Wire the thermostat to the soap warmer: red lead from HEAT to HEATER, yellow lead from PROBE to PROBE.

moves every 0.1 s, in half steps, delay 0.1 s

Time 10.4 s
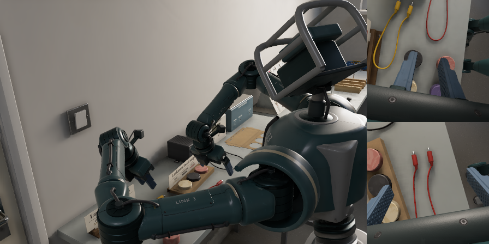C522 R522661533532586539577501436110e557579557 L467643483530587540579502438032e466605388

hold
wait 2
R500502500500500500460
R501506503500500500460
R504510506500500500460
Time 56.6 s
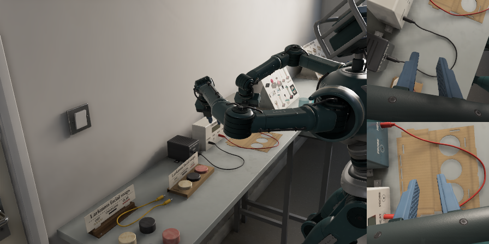C522 R570653642525586544587500450028e621586656 L525639589524587544587501451028e537601495

R484500459500524500500e470488457 L480496450500524500500
R482498458500522500500 L480498450499522502500
R483500461500518500500 L478500454499520502500
R484500464500518500500 L478500458500518500500
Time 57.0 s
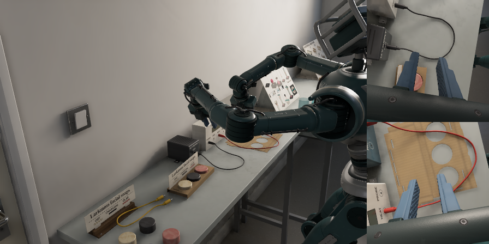C522 R567653635532586540578500437028e615585647 L521638580529587540579502438028e538602491

R484500468500516500500 L479500461500516500500e501494494
R488500474500514500500e484498473 L483500467498514499500
R494502486 L491500482
L498500495500502500500
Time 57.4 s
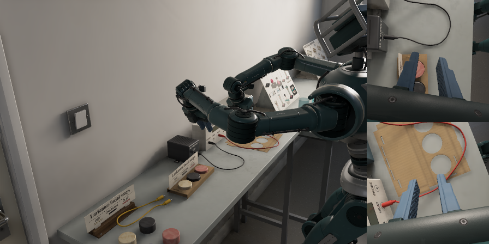C522 R564653628536586536570500429028e611586641 L517639572534587536571501430028e538602490

hold
hold
hold
R500500500 B500501500
